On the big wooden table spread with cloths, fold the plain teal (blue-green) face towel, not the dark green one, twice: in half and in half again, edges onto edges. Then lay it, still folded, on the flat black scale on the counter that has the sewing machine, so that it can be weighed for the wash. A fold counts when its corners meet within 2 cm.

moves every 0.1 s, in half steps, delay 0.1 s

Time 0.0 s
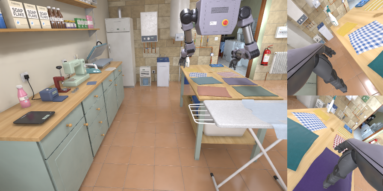C523 R754617706500600500509500600096t515488623i526605624m505606625r484606622l460602603e733560603 L624619763500600500491500400096t515512623i526395624m505394625r484394622l460398603e613552661

hold
Lm500502500
Lm500519499r501511501l500502501
Lm500544485r504542494l505524507
Lm500555462r505563467l511553495
Li500501500m500541456r503550447l512560467
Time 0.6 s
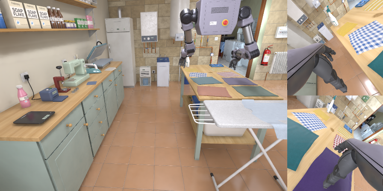C523 R754617706500600500509500600096t515488623i526605624m505606625r484606622l460602603e733560603 L624619763500600500491500400086t515512623i526395624m505428617r487423620l464413609e613552661

Lm500517469r501522457l507538454
Lm500504487r500504479l501510466
Li500499500m500501494r500501493l499498485
Lm500500496r500500495l500499494
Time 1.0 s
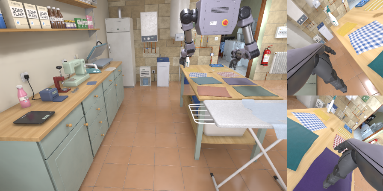C523 R754617706500600500509500600096t515488623i526605624m505606625r484606622l460602603e733560603 L624619763500600500491500400071t515512623i526396625m505456578r489461570l473463564e613552661

Rm500498500 Lm500500497l500500496
Rm500481499r501490501l500498501
Rm500456485r504458494l505476507
Rm500445462r505437467l511447495
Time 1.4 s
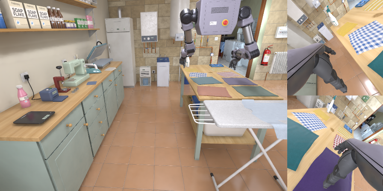C523 R754617706500600500509500600096t515488623i526605624m505594625r485599623l461600604e733560603 L624620763500600500491500400072t515512623i526395625m505456575r489460566l473462559e613552661

Ri500499500m500459456r503449447l512440467
Rm500482469r501478457l507462454
Rr500496479l501490466
Ri500501500m500499494r500499493l499502485
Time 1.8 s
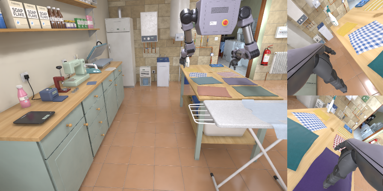C523 R754617705500600500509500600071t515488623i526604625m505543580r489540572l473536570e733560603 L624619763500600500491500400072t515512623i526395625m505456575r489460566l473462559e613552661

Ri500499501m500500496r500500495l500501494
R490494510498498501500t500503501i499492501l500500496 L499494498498500497500t500497501i500504501
R476482524498496504500t500507501i499488501 L500482497497500492500t500493501i499507501
R459470543497494507500t500510501i499488500m500500499 L499468496495500486500t500490501i499509501
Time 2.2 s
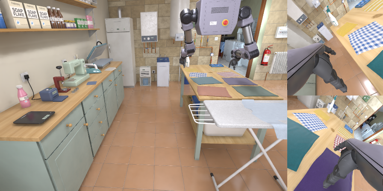C523 R752616707499600499508501600067t515489623i525599626m505543575r489540566l473538560e732560604 L624618762502600499491499400069t515511623i526398625m505456575r489460566l473462559e613552661

R449460556496492508500t500511501i499490500 L500458493492500481500t500489500i499510500
R440454564497492510500t500510500i499490500 L498452494492500479500t500490500i499510500
R438452565497492510500t500511500i499489500 L500452493492500479500t500490500i499510500
R437452566495490511500t500511500i499489500 L500452490491502477500t500489500i499510500
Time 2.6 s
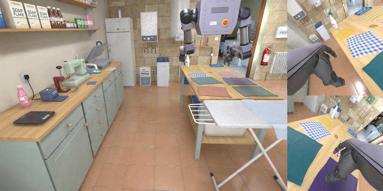C523 R740607719493600497502503600046t515503625i524585626m505543574r489540566l473538559e726563616 L624609761516599495491496400049t515497624i524411626m505456575r489460566l473462559e611553659

R436452569495490511500t500511500i499489500 L500452493491502477500t500489500i499511500
R435450570495490511500t500510500i500495500 L500450493489500478500t500488500i499511500
R438454565495490511500t500509500i500496500 L501452492489500478500t500494500i500506500
R438452565497490510500t500498500i500498500 L501450492491502477500t500489499i499511498m500500498r500500499l500500499
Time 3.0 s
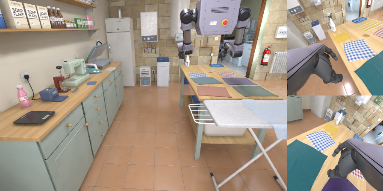C523 R725596734485599492494507600028t515516625i523574626m505543574r489540566l473538559e716562634 L625598758532594488490491401029t515484624i523424626m505456575r489460566l473462559e607554659

R435452568497490510500t501509499i499485497m500500498r500501498l500500499 L500450493491502477500t500504500i500502500m500500499r500499500l500501500
R435452568495492511500t500501500i500499500m500501500r500501500l500499500 L500452493491500477500t500502500i500502500m500500501
R435452568495492511500t500504500m500500501r500500501 L501452492491500477500t500500501m500500501r500500501l500500501
R435452568495490511500m500500501l500500501 L499452491491500477500t500488499i499510498m500500499r500500499l500499500
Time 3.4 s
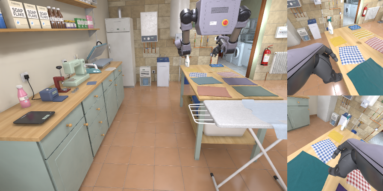C523 R711586748478597488486509599020t516521624i522567625m505544573r489541565l473537559e707555652 L626587756548586483487488402026t515483624i523428626m505456574r489459566l473463559e603555660

R435452568497490510500 L499452491491500477500t502474494i498524493m500500497r500500497l500500498
R438452565497490510500 L500454493491500477500t500499500i500498501m500500501r500501500l500500501
R440456561496492508500 L501456492491502480500t500508501i501489502m500500501r500500501l500500501
R451462552497494507500 L501464494493502483500t499513503m500500502r500500502l500500501
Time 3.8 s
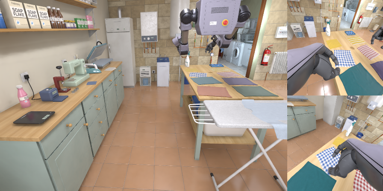C523 R696576762472594482478512597022t515521625i523571626m505543574r489540566l473538560e700543668 L627576754561576478485484403007t516469623i522438624m505457573r489460565l473463559e597555662

R466472536499494506500 L500474497495500486500
R481484521 L499486496496500491500
hold
R498500501 L500498500
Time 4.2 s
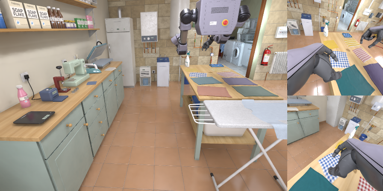C523 R689570769470593480474512596022t515521625i523571626m505543574r489540566l473538560e697533677 L627571753567570475483482403021t515479625i523429625m505456574r489460566l473463560e593555663

hold
hold
hold
hold
B501500494
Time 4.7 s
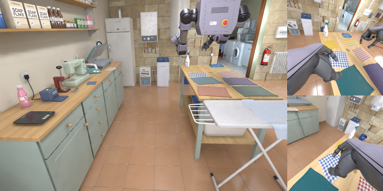C523 R689570769470593480474512596022t515521625i523571626m505543574r489540566l473538560e697533677 L627571753567570475483482403021t515479625i523429625m505456574r489460566l473463560e593555663

B502500479
B504500462
B505500451
B505501451
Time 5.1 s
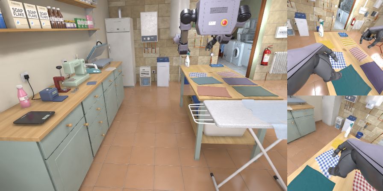C523 R703570766469593483482512598022t515521625i523571626m505543574r489540566l473538560e701533675 L640571755565570470475482405021t515479625i523429625m505456574r489460566l473463560e597555667

B504501461
B503500478
hold
hold
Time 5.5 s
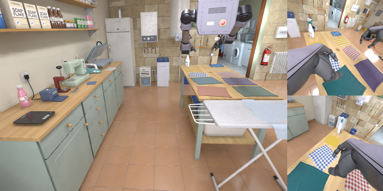C523 R719570761467593486492512599022t515521625i523571626m505543574r489540566l473538560e709533669 L655571756562570463465482408021t515479625i523429625m505456574r489460566l473463560e605555673

hold
hold
hold
hold
R500506500 L500506500
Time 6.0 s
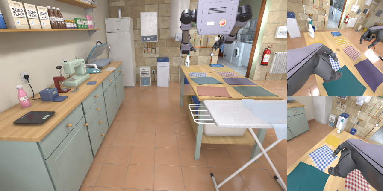C523 R718570761467593486492512599022t515521625i523571626m505543574r489540566l473538560e709533669 L655571756562570463466482408021t515479625i523429625m505456574r489460566l473463560e605555673

R500514500e500514500 L500514500e500514500
R500524500e500526500 L500524500e500526500
R500532500e500536500 L500530500e501534502
R500536500e500538500 L500536500e500538500
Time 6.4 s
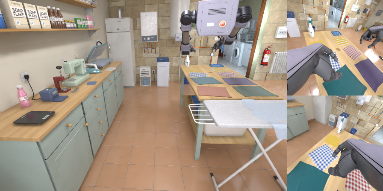C523 R718574761467593486492512599022t515521625i523571626m505543574r489540566l473538560e709536669 L655574756562570463466482408021t515479625i523429625m505456574r489460566l473463560e605558673

R500546500e500542500 L500546500e499542498
R500552500e499542498 L500552500e499542498
R500548500e500544500 L500548500e499542498
R500542500e500542500 L500542500e499540498
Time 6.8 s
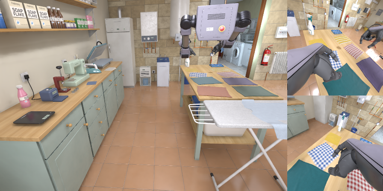C523 R718584761467593486492512599022t515521625i523571626m505543574r489540566l473538560e709545669 L655584756562570463466482408021t515479625i523429625m505456574r489460566l473463560e605567673

R500542500e500542500 L500542500e500540500
R500538500e500540500 L500540500e500540500
R500540500e500542500 L500540500e500542500
R500540500e500540500 L500540500e500540500
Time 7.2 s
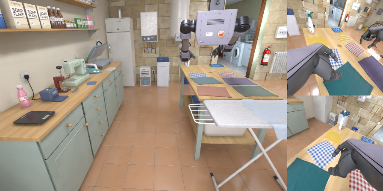C523 R718593761467593486492512599022t515521625i523571626m505543574r489540566l473538560e709554669 L655594756562570463466482408021t515479625i523429625m505456574r489460566l473463560e604576673

R500540500e500540500 L500538500e500540500
R500540500e500540500 L500540500e500540500
R500540500e500542500 L500542500e500542500
R500540500e500542500 L500542500e500540500
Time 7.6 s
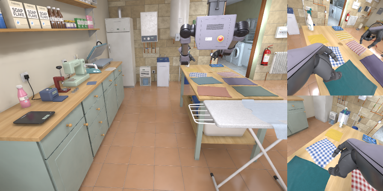C523 R718602761467593486492512599022t515521625i523571626m505543574r489540566l473538560e709563669 L655603756562570463466482408021t515479625i523429625m505456574r489460566l473463560e604585673

R500540500e500542500 L500540500e500542500
R500542500e500542500 L500540500e500542500
R500542500e500542500 L500542500e500542500
R500542500e500542500 L500542500e500542500
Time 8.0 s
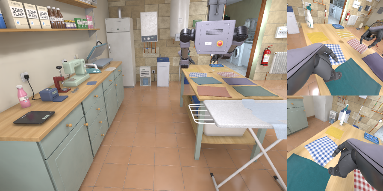C523 R718611761467593486492512599022t515521625i523571626m505543574r489540566l473538560e709572669 L655612756562570463466482408021t515479625i523429625m505456574r489460566l473463560e604594673

R500540500e500542500 L500540500e500542500
R500542500e500542500 L500542500e500542500
R500542500e500542500 L500542500e500542500
R500542500e500542500 L500542500e500542500
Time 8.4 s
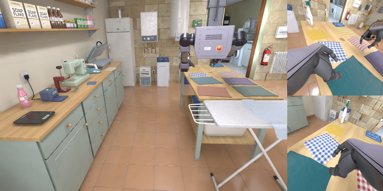C523 R718621761467593486492512599022t515521625i523571626m505543574r489540566l473538560e709582669 L655621756562570463466482408021t515479625i523429625m505456574r489460566l473463560e604604673

R500542500e500542500 L500542500e500542500
R500540500e500540500 L500540500e500540500
R500540500e500540500 L500538500e500540500
R500536500e500540500 L500536500e500540500
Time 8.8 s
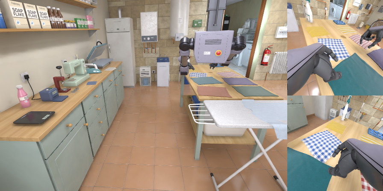C523 R718630761467593486492512599022t515521625i523571626m505543574r489540566l473538560e709591669 L655630756562570463466482408021t515479625i523429625m505456574r489460566l473463560e604613673

R500528500e500540500 L500528500e501540502
R500518500e501526502 L500518500e501528502
L500508500e500512500
hold
